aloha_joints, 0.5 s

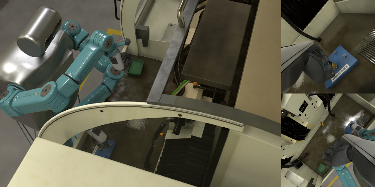R joints 132 4 -79 72 -66 87 -16, 456 119 471, 13 86 -50, 17 -52 -84, 0, tips 15 48 122, 23 49 125, 8 49 124. L joints 75 -8 -95 95 32 -99 101, 403 -120 48, 0 1 -100, -100 -1 0, 2, tips 17 -34 106, 19 -58 107, 6 -44 64. Torso joints 299. Base. Camera 964 -867 1666, -25 55 -79, 91 42 0
[1.312, -0.139, -1.654, 1.659, 0.551, -1.732, 1.763, 0.03, 0.017, -0.034, 0.106, 0.019, -0.058, 0.107, 0.006, -0.044, 0.064, 2.297, 0.071, -1.384, 1.250, -1.159, 1.513, -0.272, 0.00, 0.015, 0.048, 0.122, 0.023, 0.049, 0.125, 0.008, 0.049, 0.124, 0.299, 0.000, 0.000, 0.000]

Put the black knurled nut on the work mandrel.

[1.402, 0.126, -1.667, 1.739, 0.828, -0.994, 0.759, 0.00, 0.017, -0.036, 0.105, 0.019, -0.054, 0.105, 0.006, -0.044, 0.064, 2.295, 0.073, -1.385, 1.252, -1.159, 1.512, -0.272, 0.00, 0.019, 0.074, 0.106, 0.019, 0.028, 0.113, 0.005, 0.039, 0.119, 0.300, 0.000, 0.000, 0.000]
